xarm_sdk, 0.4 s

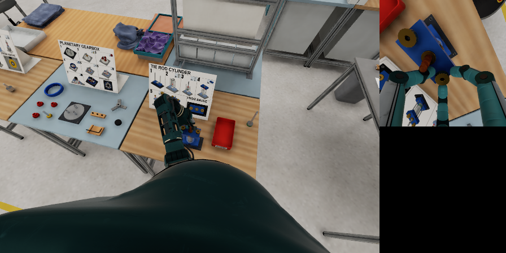R 504 141 959, 0 0 -100, -38 93 0, 31, tips 0 -24 152, 21 12 152, -21 12 152. Base. Camera 94 14 1720, 48 11 -87, 21 -98 0
arm.set_servo_cartesian([503.6, 141.4, 959.3, -179.9, 0.3, -157.9])
arm.set_gripper_position(181)
arm.move_thumb(0.0, -24.0, 151.8)
arm.move_index(20.7, 12.0, 152.0)
arm.move_middle(-20.9, 12.1, 152.2)
base.move(0.0, 0.0, 0.0)

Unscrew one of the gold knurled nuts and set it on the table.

arm.set_servo_cartesian([504.1, 141.6, 959.1, -180.0, 0.2, -157.8])
arm.set_gripper_position(135)
arm.move_thumb(0.0, -20.1, 151.8)
arm.move_index(17.7, 10.0, 152.0)
arm.move_middle(-16.9, 10.1, 152.2)
